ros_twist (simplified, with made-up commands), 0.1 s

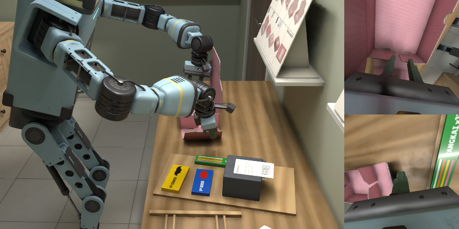R 541 -269 66, 26 31 -92, 0 -95 -32, 0. L 510 113 74, -17 0 -99, -99 0 17, 33. Base. Camera 344 -1471 770, 4 89 -46, 100 -5 -1

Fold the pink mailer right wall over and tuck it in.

right_twist: {linear: {x: -0.008, y: 0.101, z: -0.090}, angular: {x: 0.33, y: -0.05, z: 0.03}}
right_gripper: {position: 0.000}
left_twist: {linear: {x: 0.000, y: 0.000, z: 0.000}, angular: {x: 0.00, y: 0.00, z: 0.00}}
left_gripper: {position: 0.035}
cmd_vel: {linear: {x: 0.000, y: 0.000}, angular: {z: 0.00}}
